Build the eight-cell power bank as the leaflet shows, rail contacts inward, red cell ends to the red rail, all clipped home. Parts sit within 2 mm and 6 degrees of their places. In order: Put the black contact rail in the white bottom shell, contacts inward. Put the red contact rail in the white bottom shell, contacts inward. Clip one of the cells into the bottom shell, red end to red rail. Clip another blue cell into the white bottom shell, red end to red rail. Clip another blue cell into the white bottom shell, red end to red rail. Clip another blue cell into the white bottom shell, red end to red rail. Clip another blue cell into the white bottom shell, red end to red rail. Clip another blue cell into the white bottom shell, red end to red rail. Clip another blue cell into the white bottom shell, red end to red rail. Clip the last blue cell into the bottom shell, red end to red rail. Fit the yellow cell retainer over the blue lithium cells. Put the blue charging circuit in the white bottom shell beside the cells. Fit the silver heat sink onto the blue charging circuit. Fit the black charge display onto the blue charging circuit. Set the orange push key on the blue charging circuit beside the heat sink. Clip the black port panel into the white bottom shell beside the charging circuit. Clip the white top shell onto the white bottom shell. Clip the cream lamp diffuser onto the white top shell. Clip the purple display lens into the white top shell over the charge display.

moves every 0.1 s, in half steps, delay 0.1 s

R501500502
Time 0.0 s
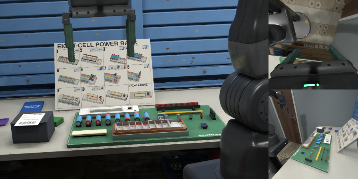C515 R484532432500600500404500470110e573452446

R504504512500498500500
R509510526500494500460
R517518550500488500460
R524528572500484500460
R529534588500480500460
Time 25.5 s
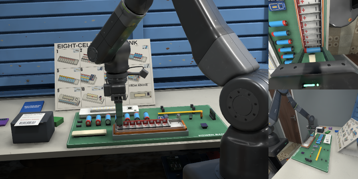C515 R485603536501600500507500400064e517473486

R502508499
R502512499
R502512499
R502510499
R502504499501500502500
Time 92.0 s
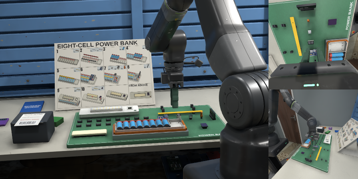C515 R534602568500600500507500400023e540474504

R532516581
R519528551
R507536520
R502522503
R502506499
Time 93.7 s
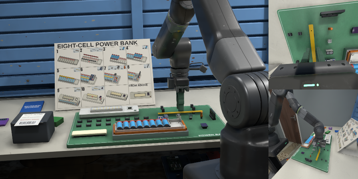C515 R540611583500600500507500400023e542485518

R499512498
hold
hold
R502498499501498502477
hold
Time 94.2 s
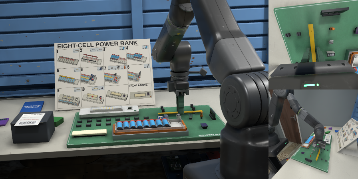C515 R540614583500600500507500400023e542487520

R500498497500500500500
hold
hold
hold
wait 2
R499482498
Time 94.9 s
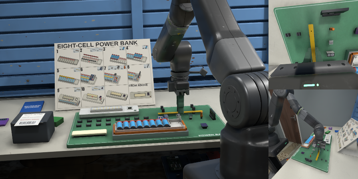C515 R540614583500600500507500400013e542487520

R494464492
R480454470
R463454448
R448466431
R438484422
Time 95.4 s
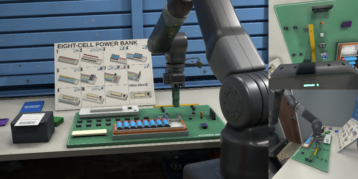C515 R533604575500600501507501400013e541480512

R437496417
R438498419
R438498419
R437498417
R441500422
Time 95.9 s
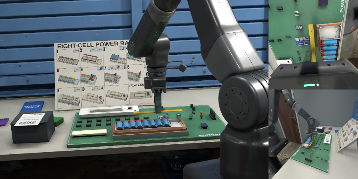C515 R514603550500600501507501400013e531472495

R447502427
R459502446
R474504462
R488502481
R498500494
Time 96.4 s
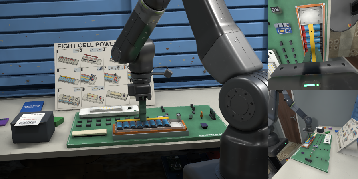C515 R504604538500600500507500400013e526470488

hold
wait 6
R503500500
R502502499
R502506499
R502506499
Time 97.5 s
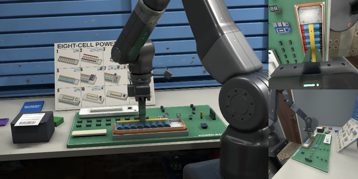C515 R503605538500600500507500400013e525471489

R502506499
R502504499
hold
R502500499
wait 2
R502500499500500500510
R502500499500500500507
hold
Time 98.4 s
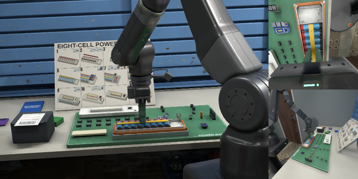C515 R503606538500600500507500400013e525471490

hold
hold
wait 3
R503484500500504500500
R506468505500510500500
R519468521500534500500
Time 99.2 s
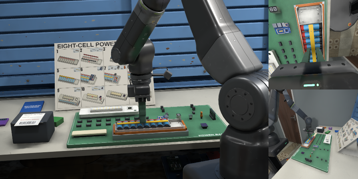C515 R504604538500600500505500400020e525471489

R530480540500562500500
R537490552500578500500
R541496554500582500500
R542498556500584500500
R543498553500586500500
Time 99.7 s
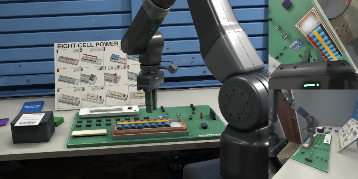C515 R513600550500600500444500417020e531470493

R541498554502584499500
R541502554502582499500
R537516549500576500500
R531530541500566500500
R520538523502540499500
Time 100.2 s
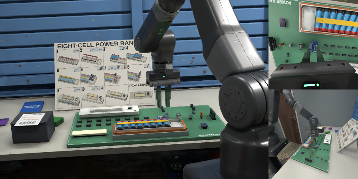C515 R524603565500600499402500480020e536475503

R508536507503514500500
R502520499
R502506499500500500500
hold
hold
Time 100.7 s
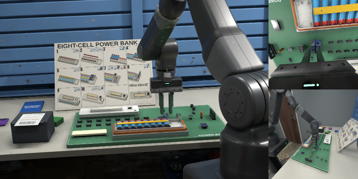C515 R525609567500600500400500493020e535479508

R500506497
R502512496
R502516499
R502514499
R502508499
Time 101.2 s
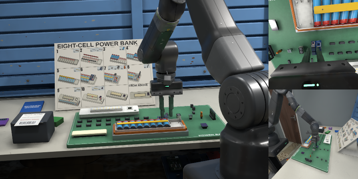C515 R525612567500600500400500493020e535480510

R500502497
hold
R500498497500500500480
R502498499
hold
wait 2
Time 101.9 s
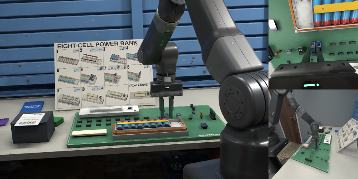C515 R526612567500600500400500492019e534481510

hold
hold
hold
R500486497
R502470493
R509458473
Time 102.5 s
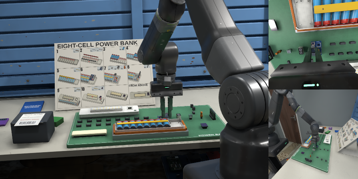C515 R526611567500600500400500493012e535480510

R517456452
R524470432
R528486421
R527496419
R524502426
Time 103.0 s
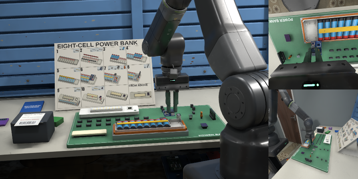C515 R530603553500600500400500493012e539470498

R519508445
R513510468
R506506485
hold
hold
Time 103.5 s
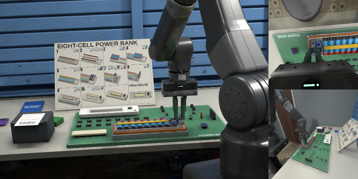C515 R534605541500600500400500492012e540467493

hold
R500500497500502500500
R500504497
R502510499
R502514499
R502512499
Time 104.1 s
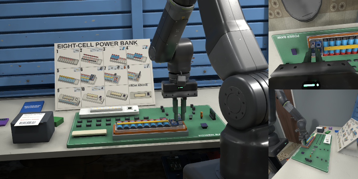C515 R534607540500600500400500493012e540468495

R500510497
R500506497
hold
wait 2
R500500500500500500510
R500500500500500500506
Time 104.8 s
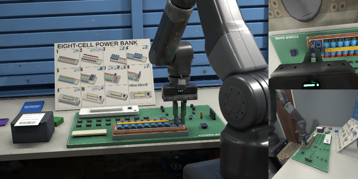C515 R534609540500600500400500493012e539469496

hold
hold
hold
hold
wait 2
R504488502501494502500
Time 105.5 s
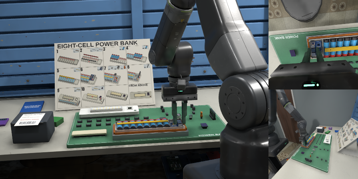C515 R534609540500600499400500493018e539469496

R506478508501484502500
R511480522500464500500
R515488534500444500500
R520494543500430500500
R522498546502424499500
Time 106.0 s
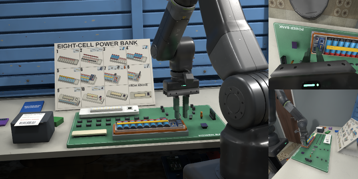C515 R537605546499600500408499461018e542469497

R523498547502422499500
R522498546500420500500
R522500546500420500500
R522500546500422500500
R523504543503426500500
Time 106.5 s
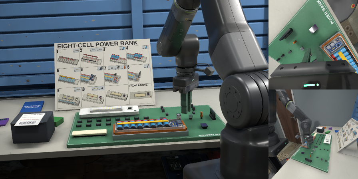C515 R543605558500600499454499411018e545472503

R520508540503434500500
R515514529500452500500
R508518517500470500500
R505512506502486499500
R501502502502496499500
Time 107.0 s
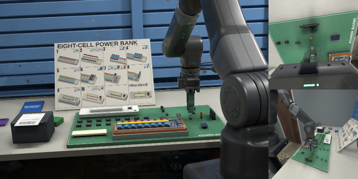C515 R547608568500600499505499400018e547477510

R499498498
hold
R500500497
hold
R500502497
R500508497
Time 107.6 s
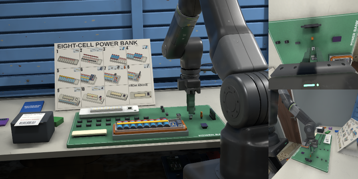C515 R547609568500600500507500400018e547477511

R500514497
R502516499
R502512499
hold
hold
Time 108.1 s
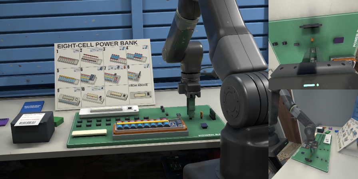C515 R548612568500600500507500400018e546479513

R500498497500500500482
hold
hold
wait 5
R498482494
R492466486
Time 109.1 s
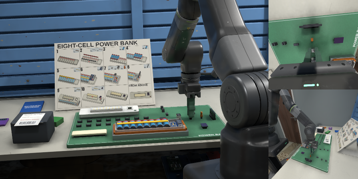C515 R548612568500600500507500400011e546479513

R480462460
R466468435
R457478417
R454490409
R455498411
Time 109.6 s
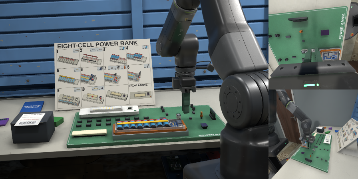C515 R541604555500600500507500400011e544471501

R458502419
R467504437
R479504459
R491502479
hold
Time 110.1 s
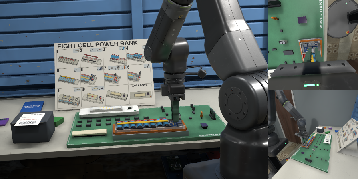C515 R530605536500600500507500400011e538466490

hold
hold
R500500500
R499504498
R499508498
R500510500
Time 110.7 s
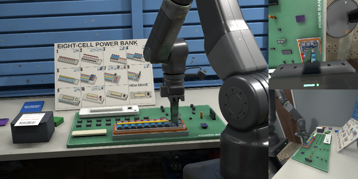C515 R530605536500600500507500400011e538467490

R502510499
R502508499
R502510499
R502510499
R502514499
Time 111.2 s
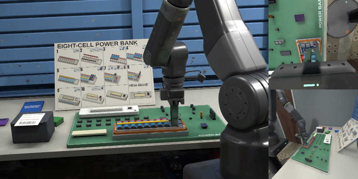C515 R530608536500600500507500400011e537468492

R502518499
R502516499
hold
hold
R502506499
R502500499
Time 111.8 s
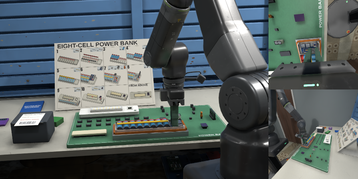C515 R530608536500600500507500400011e536468493

R502498499
R502498499500500500510
R500498497500500500506
hold
hold
hold
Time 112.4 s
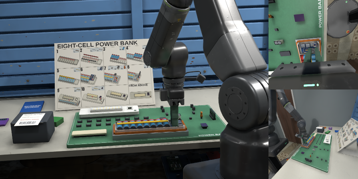C515 R530608536500600500507500400020e536468492

R502500499
hold
hold
hold
R500482500
R503466508501500502516
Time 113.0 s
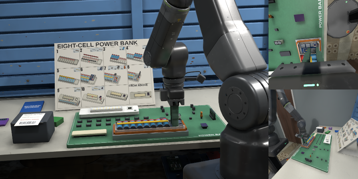C515 R530608536500600500507500400017e536468493

R509464536
R515474569500500500500
R519488591
R521498600
R520508595
